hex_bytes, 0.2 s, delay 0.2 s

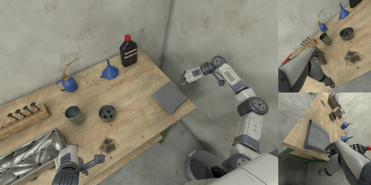R 293 727 532, -8 96 25, -96 0 -29, 49, tips 15 3 125, 15 91 126, 6 44 74, -10 40 66, -21 39 59. L -233 640 95, 0 100 0, 55 0 -83, 96, tips 15 12 123, 21 -106 124, 4 -106 125, -13 -107 122, -28 -104 102. Camera 790, 0 84 54, 100 0 0

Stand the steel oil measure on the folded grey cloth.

7BD71C74D8188959ED7C3800800800800800800800800800800800800800800800800800800800800800000800800800800800800800800800800800800800800800
